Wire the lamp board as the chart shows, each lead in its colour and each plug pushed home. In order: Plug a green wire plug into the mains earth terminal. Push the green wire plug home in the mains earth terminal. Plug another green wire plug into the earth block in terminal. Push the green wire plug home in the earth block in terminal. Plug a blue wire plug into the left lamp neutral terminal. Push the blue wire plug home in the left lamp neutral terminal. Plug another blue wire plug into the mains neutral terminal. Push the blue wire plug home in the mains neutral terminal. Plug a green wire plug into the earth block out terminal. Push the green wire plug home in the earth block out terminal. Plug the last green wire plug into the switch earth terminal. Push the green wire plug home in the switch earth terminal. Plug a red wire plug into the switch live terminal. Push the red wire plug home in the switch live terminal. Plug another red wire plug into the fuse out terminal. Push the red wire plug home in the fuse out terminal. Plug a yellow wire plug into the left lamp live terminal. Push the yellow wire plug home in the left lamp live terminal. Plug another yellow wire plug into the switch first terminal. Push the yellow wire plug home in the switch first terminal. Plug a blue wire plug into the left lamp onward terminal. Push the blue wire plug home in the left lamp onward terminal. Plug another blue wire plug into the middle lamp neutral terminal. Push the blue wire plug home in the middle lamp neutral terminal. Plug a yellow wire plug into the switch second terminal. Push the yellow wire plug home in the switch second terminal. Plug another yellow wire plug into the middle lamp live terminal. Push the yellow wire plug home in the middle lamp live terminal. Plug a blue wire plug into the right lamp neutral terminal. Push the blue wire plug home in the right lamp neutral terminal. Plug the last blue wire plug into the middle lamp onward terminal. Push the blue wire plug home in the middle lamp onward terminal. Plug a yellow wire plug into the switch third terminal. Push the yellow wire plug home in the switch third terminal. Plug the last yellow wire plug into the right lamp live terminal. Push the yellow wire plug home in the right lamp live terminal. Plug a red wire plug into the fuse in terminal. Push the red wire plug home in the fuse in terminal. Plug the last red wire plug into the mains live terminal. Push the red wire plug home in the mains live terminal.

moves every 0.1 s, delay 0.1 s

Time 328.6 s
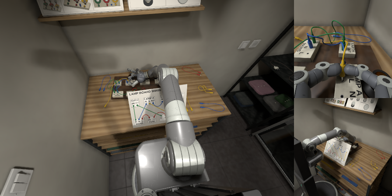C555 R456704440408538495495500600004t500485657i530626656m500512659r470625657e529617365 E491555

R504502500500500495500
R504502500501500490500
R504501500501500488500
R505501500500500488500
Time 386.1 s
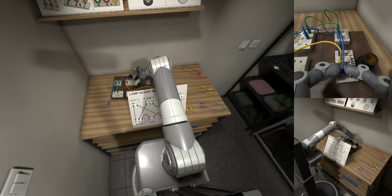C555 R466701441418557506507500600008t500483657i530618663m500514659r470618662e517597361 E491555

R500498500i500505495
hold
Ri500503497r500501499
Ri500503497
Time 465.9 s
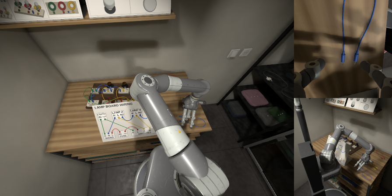C555 R573705357488599489489488401074t500449675i530625657m500547676r470622659e497599331 E516555

R497526496t500512487m500489489e494521501
R498523498501501499500t500509491m500489494
R499520499t500506495m500490498
R500512499500500500500t500503498m500489499
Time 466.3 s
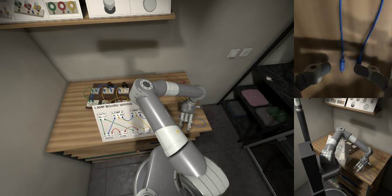C555 R572716356488599489487488402043t500465660i530625657m500531660r470622659e495608332 E516555

R500504500t500503501m500495500
Rt500505502m500495500
Rt500507502
Rt500505501
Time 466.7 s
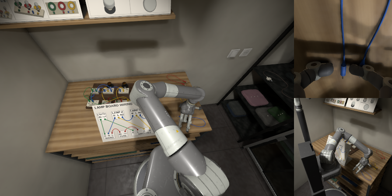C555 R572719356488599490487488402027t500471657i530625657m500522660r470622659e496610332 E516555

Rt500504500
Rt500503500
Rt500504500
Rt500501500i500499501m500497499r500502498
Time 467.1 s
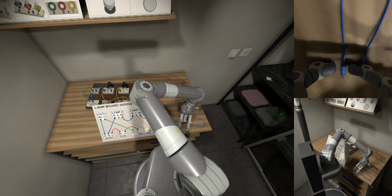C555 R572719356488599490487488402021t500475657i530625657m500520660r470622659e495610332 E516555

Rt500504498i500495505m500490496r500499500
Rt500508496i500493506m500483492r500496503
Rt500512495i500493506m500481490r500494505
Rt500511496i500492506m500485493r500494504
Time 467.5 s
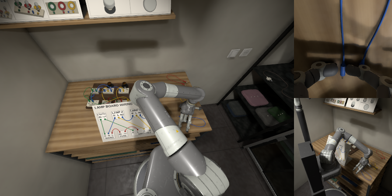C555 R572719356488599490487488402009t500479656i530621660m500512656r470617663e495610332 E516555

Rt500511495i500492506m500487494r500495503
Rt500512495i500492506m500486494r500496503
Rt500513494i500492505m500485493r500492505
Ri500492505m500484492
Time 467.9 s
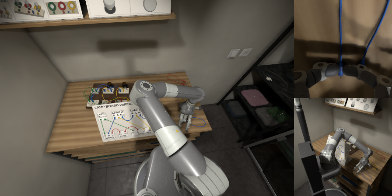C555 R572719356488599490487488402005t500481657i530612667m500509656r470611668e496610332 E516555

Rm500483491r500497502
Ri500493504r500497502
Ri500509494r500507495
Ri500512492r500509494
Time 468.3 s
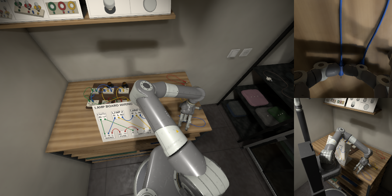C555 R572718356488599490487488402004t500482657i530603673m500510657r470605672e496610332 E516555

Rr500510493
Ri500511491r500510492
Ri500510492r500507494
Ri500510491r500509492
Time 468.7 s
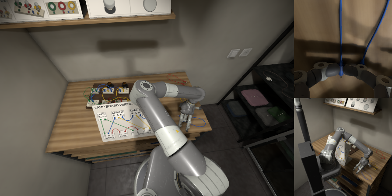C555 R572718356488599490487488402004t500482658i530617663m500510657r470616664e496610332 E516555

Ri500507494r500509493
hold
hold
hold
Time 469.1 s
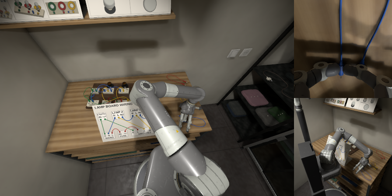C555 R572718356488599490487488402004t500482658i530626655m500510657r470626656e496610332 E516555

R500491499
R499479499500499500500t500508496m500488494
R496471502501495499500
R493467506501490498500
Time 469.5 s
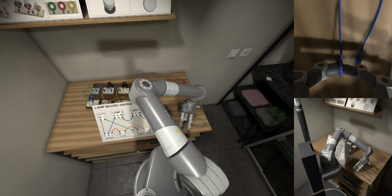C555 R571712355489599490488488401004t500482658i530627655m500509658r470626656e495606331 E516555

R490458511501484497500e486472483
R488451514502478497500e484467478
R486449515503475497500
R487451517503474496500
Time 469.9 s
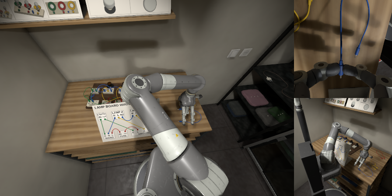C555 R567693361496600491516492402004t500482658i530626655m500509658r470626656e489593324 E516555

R487454523503476497500
R487458530503478497500
R487467535504476496500
R487475537505473495500
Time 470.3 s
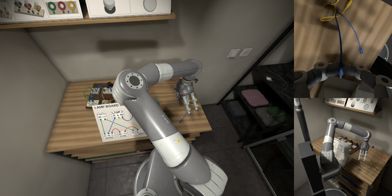C555 R561673372504600497550495413004t500482658i530626655m500509658r470626656e486579314 E516555

R488483535506472494500e496493492
R491489533507472494500e497495493
R493492532508472496500e502491495
R495494530508473497500
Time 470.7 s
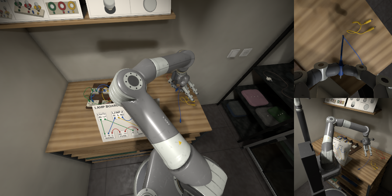C555 R557666388511599509582496443004t500481658i530626655m500509658r470626656e485574310 E516555

R496495529509473497500
R495496529509472498500
R495496529510472499500
R496496530510473501500
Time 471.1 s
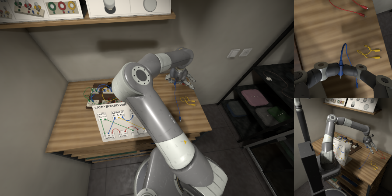C555 R554664403506596527599498487004t500481658i530626655m500509658r470626656e493566310 E516555

R496496530509473502500e529484509
R494496531509472502500
R488496534509472503500
R481497534509473504500
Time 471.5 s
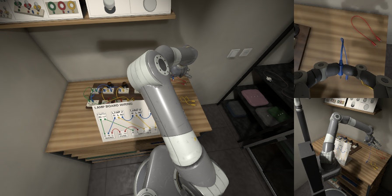C555 R551662415492593537597499525004t500481658i530626655m500509658r470626656e503561314 E516555

R468502528508476505500
R456507520507478505500e510504509
R450511507507477505500e506502505
R449515495507475506500e508498503
